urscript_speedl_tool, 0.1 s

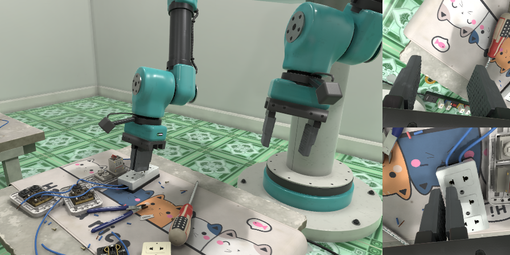R -119 318 660, -16 97 -18, -77 -1 63, 5. L 165 192 492, -20 97 -16, -97 -17 17, 56. Camera 660, 0 32 95, 100 -1 0

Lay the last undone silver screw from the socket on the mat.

speedl(in_tool([-0.065, -0.085, -0.019, 0.00, 0.00, 0.00]), a=5) # right
rq_move(237) # right
speedl(in_tool([0.000, 0.000, 0.000, 0.00, 0.00, 0.00]), a=5) # left
rq_move(103) # left
